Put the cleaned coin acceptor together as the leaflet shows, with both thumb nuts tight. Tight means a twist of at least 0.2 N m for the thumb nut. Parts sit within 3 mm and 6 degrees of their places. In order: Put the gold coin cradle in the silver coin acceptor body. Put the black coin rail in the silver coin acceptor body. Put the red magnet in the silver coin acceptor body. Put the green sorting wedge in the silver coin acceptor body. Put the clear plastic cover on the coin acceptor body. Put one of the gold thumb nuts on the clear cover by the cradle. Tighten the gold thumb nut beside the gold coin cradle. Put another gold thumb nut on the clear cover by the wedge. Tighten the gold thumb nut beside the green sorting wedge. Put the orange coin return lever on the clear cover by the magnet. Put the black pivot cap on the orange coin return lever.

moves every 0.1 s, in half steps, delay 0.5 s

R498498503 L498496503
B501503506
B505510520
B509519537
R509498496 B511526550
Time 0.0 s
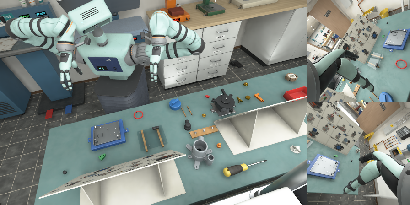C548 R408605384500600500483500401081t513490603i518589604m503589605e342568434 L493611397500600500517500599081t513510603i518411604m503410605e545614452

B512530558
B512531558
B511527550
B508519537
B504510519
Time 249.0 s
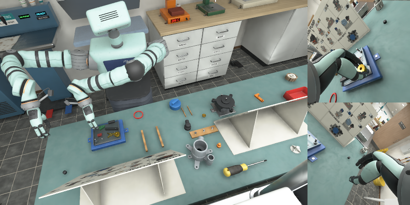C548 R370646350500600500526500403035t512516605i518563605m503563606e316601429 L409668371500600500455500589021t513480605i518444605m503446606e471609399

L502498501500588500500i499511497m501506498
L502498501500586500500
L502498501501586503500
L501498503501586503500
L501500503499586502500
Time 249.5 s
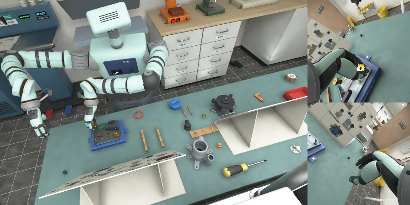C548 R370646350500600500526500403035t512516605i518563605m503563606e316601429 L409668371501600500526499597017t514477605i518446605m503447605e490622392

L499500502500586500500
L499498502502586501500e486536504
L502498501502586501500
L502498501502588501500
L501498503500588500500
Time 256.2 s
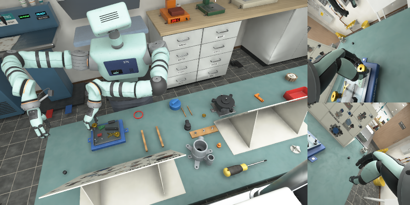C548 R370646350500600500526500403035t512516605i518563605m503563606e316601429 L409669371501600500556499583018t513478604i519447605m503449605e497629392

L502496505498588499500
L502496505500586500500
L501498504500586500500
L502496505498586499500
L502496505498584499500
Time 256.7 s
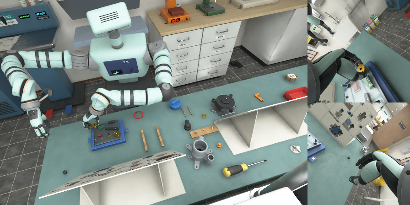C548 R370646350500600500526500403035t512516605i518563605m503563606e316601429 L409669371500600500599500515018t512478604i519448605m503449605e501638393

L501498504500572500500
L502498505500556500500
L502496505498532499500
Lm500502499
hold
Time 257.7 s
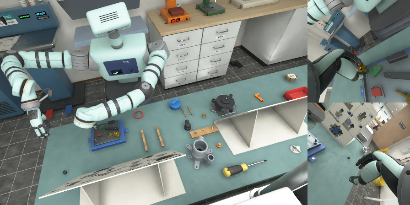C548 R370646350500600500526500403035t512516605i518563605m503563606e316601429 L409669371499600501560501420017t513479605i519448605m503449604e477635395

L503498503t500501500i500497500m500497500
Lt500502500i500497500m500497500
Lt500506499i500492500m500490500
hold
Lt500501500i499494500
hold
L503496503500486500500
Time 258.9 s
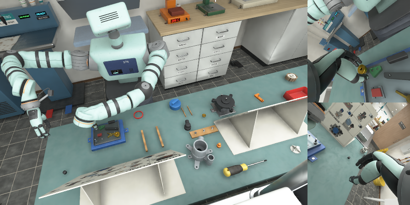C548 R370646350500600500526500403035t512516605i518563605m503563606e316601429 L409669371500600500563500423035t513485605i518437605m503438605e478636395

L501496503499404502500e552494497
L502496501499404502500
L502496501499404502500
L501496503499404502500
L501496503500404500500
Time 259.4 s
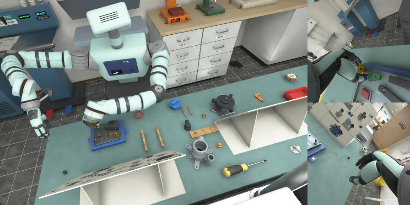C548 R370646350500600500526500403035t512516605i518563605m503563606e316601429 L409669371501600500599499488036t513485605i518437605m503437606e497639393

L502496501500404500500e454456499
L502496501500402500500
L501496503500402500500
L503496503498402499500
L505496504499402497500
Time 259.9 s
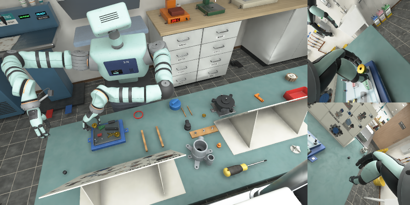C548 R370646350500600500526500403035t512516605i518563605m503563606e316602429 L409669371501600500576499565036t513485605i518437605m503437606e499628392

L503496503501412498500
L503494503500428500500
L503494503498452499500e453490519
L503496503501478498500
hold
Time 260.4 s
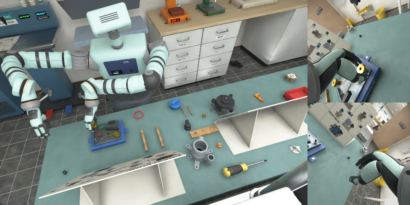C548 R370646350500600500526500403035t512516605i518563605m503563606e316602429 L409669371500600500484500599036t513485605i518437605m503437606e480613395

hold
Lt500495500i500505500m500506500
hold
Lt500495500m500506500
Lt500495500i500504500m500506500
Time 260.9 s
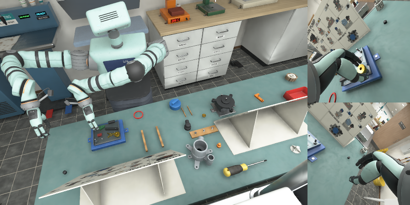C548 R370646350500600500526500403035t512516605i518563605m503563606e316601429 L409669371500600500448500586036t513485605i518437605m503437606e470609399

L501496503i500504500m500506500
Lt499495500i500504500m500506500
Lt499501499i500504500m500506499
Lt500496499i500502500m500502499
Lt501489497i500505498m501503498
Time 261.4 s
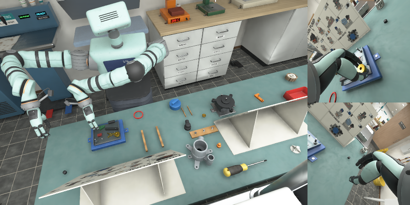C548 R370646350500600500526500403035t512516605i518563605m503563606e316601429 L409669371500600501449500586024t513479605i518442605m503444606e470609399

Lt502482495i500508497m501504497
L501496503498512499500i500509497m501505497
L502496501500532500500m500506497
L502496501500554500500m500506498
L502496501499574502500
L502496501499584502500e578566470
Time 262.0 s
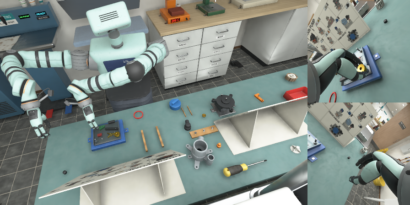C548 R370646350500600500526500403035t512516605i518563605m503563606e316601429 L409669371500600501449499586018t513477604i518445605m503448605e470609399

L501496503500584500500
L499498502500586500500
L499498502500586500500
L501498503501586503500
L501498504501586503500
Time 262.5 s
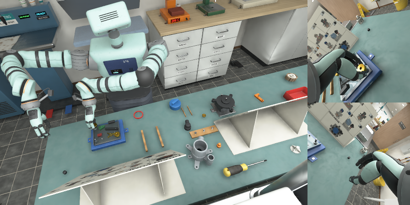C548 R370646350500600500526500403035t512516605i518563605m503563606e316601429 L409669371500600500502500600017t513477604i518446605m503448605e485618393

L501498504500586500500
L499498504500586500500
L501498504500586500500
L501498504500586500500
L501498504500586500500
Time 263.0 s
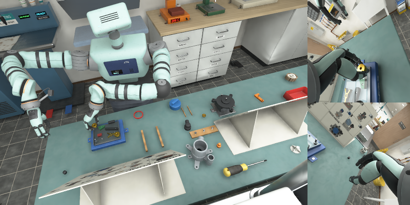C548 R370646350500600500526500403035t512516605i518563605m503563606e316602429 L409669371500600500574500567017t513477604i518446605m503448605e500633392

L501498504500588500500
L502498505500588500500
L502498507500586500500
L502498507500578500500
L502498505498566499500
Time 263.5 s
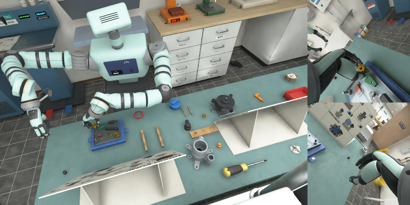C548 R370646350500600500526500403035t512516605i518563605m503563606e316602429 L409669371501600500600499491017t513477604i518446605m503448605e498640393

L502498505498544499500
L502498505499520497500
hold
hold
Lt501487497i499507498m500503499
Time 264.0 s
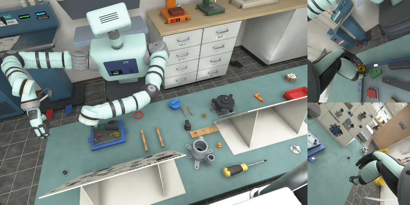C548 R370646350500600500526500403035t512516605i518563605m503563606e316602429 L409669371499600501567501425017t513477604i518446605m503449605e480637394

Lt500496499i500502499m500501499
Lt500501500i500499500m500499500
Lt500501500i500498500
Lt500501500i500498500m500498500
Lt500501500i500497500m500497500
L503496503t500505500i500494500m500492500
Lt500507499i500494500m500490500
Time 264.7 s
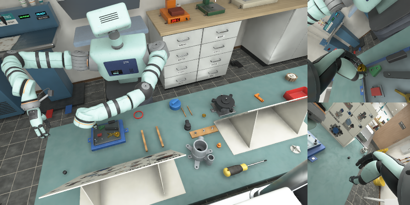C548 R370646350500600500526500403035t512516605i518563605m503563606e316602429 L409669371500600501560501420019t513479604i518446605m503449605e477636395

Lt500504500
Lt500501500
L503498503499496502500
L503498503500474500500t500499500
L502496501500450500500
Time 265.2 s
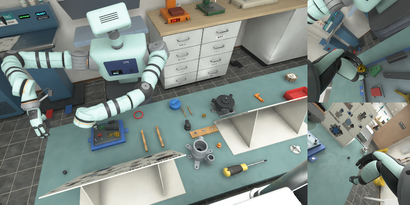C548 R370646350500600500526500403035t512516605i518563605m503563606e316602429 L409669371500600500560500420029t513483605i518440605m503442605e477636395

L502496501500428500500
L501496503500412500500
L501498503499404502500
L502498501499402502500e559500500
L502498501499404502500
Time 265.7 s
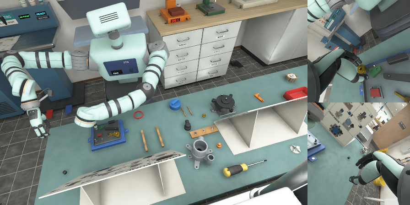C548 R370646350500600500526500403035t512516605i518563605m503563606e316602429 L409669371501600500570500429035t513485604i518437605m503437605e483638394

L501496503499404502500
L501498503500404500500
L502496501500404500500e482462496
L502496501499402502500
L504496501499402502500
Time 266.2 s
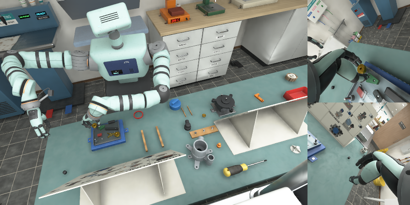C548 R370645350500600500526500403035t512516605i518563605m503563606e316601429 L409669371501600500600499507035t513485604i518437605m503437605e501638393

L503494503500404500500
L503494503500404500500
L501496503499402497500
L501496503499404497500
L503494503501420498500
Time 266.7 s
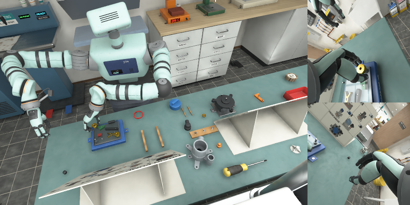C548 R370646350500600500526500403035t512516605i518563605m503563606e316601429 L409669371500600501555499584035t513485604i518437605m503437605e495626392

L505494504501438498500
L503496503500464500500
hold
hold
Lt500497500i500502500m500502500
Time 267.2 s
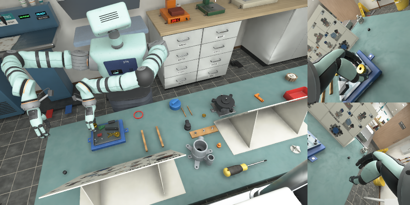C548 R370646350500600500526500403035t512516605i518563605m503563606e316601429 L409669370500600500469500595035t513485604i518437605m503437605e474610397

Lt500495500i500504500m500505500
hold
Lt500496500i500503500m500505500
Lt500496500i500503500m500505500
Li500503500m500505500
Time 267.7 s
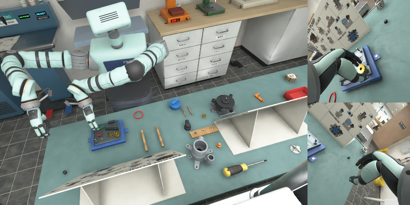C548 R370646350500600500526500403035t512516605i518563605m503563606e316601429 L409669370500600500448499586035t513485604i518438605m503437605e470608399

Lt500501500i500503500m500505500
Li500503500m500505500
L503496503500504500500i500503500m501500500
L501496503500522500500t500499500i500499500m501500500
L501498503500544500500t500493499i499502499m500502499
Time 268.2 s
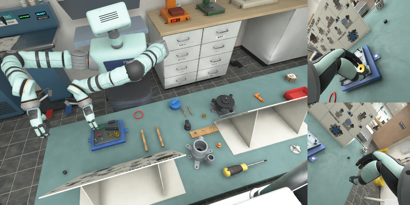C548 R370646350500600500526500403035t512516605i518563605m503563606e316601429 L409669371500600500449499586023t513479604i518443605m503444605e470608399

L501498503500564500500t500489498i499505499m500504499
L501498503500578500500t500487497i499507498m500505498
L502498501499584502500t500487496i500507498m500506498
L502498501499586502500t500486496i500508498
L501496503500588500500i500508498
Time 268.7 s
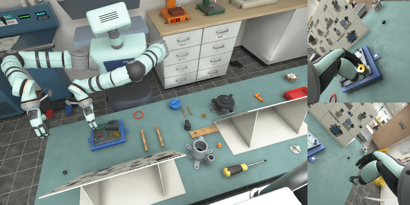C548 R370646350500600500526500403035t512516605i518563605m503563606e316601429 L409669370500600501459499591022t513480605i518444605m504446606e474610397

L499496502500586500500
L501498503499586502500t499486496
L501498503501586503500
L501498503502586501500
L501498503500586500500
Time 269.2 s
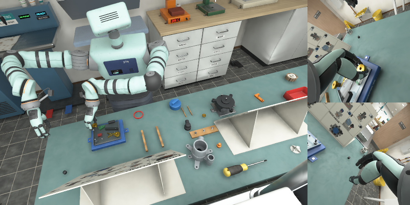C548 R370646350500600500526500403035t512516605i518563605m503563606e316601429 L409669371501600501533499594018t514477604i518446605m503447605e494624392

L501496503501586503500e488540504
L501496503501586503500
L501496503500586500500
L501496503500586500500
L501496503502588501500t498486495m501506497
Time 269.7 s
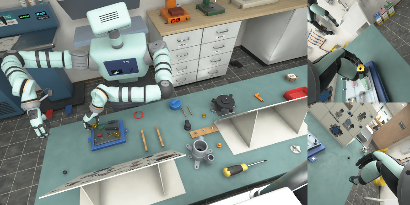C548 R370646350500600500526500403035t512516605i518563605m503563606e316601429 L409669371501600500592499539017t514477604i518447605m503447605e502635392

L501498503500584500500
L501496504500572500500
L501496504501556498500
L501496504501532498500
Lt497486496
